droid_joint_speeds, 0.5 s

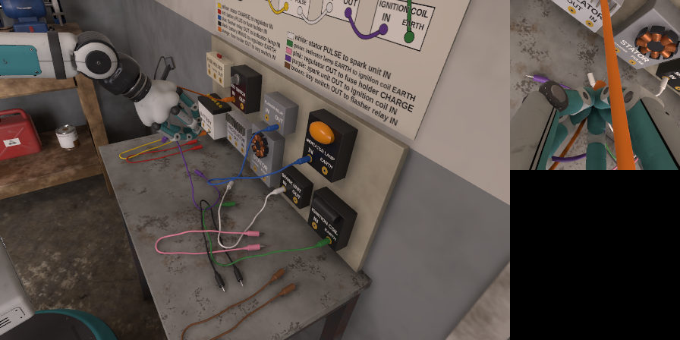R joints 17 -10 106 1 42 106, 591 -155 180, 64 -19 -74, -47 -86 -19, 6, tips 0 -11 146, 8 -3 145, 7 9 145, -5 9 146, -10 -5 146. Torso joints 347. Base. Camera 216 -711 553, 59 55 -59, 71 -70 5

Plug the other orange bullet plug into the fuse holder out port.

[-0.01, 0.05, 0.00, -0.02, -0.05, 0.01, 1.00, 0.000, 0.000, 0.000, 0.000, 0.000, 0.000, 0.000, 0.000, 0.000, 0.000, 0.000, 0.000, 0.000, 0.000, 0.000, 0.000, 0.000, 0.000, 0.000]
